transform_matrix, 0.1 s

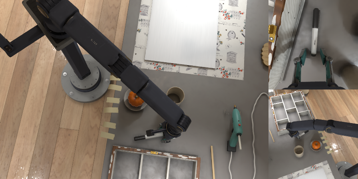R 680 77 23, -8 -21 -97, -93 38 0, 45. Camera 726 -106 1255, -22 16 -96, 61 80 0
matrix: -0.369 -0.925 -0.085 0.680 -0.901 0.379 -0.210 0.077 0.227 -0.001 -0.974 0.023; gripper: 0.045

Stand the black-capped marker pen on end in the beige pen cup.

matrix: -0.369 -0.926 -0.083 0.680 -0.901 0.378 -0.211 0.077 0.227 -0.003 -0.974 0.021; gripper: 0.005
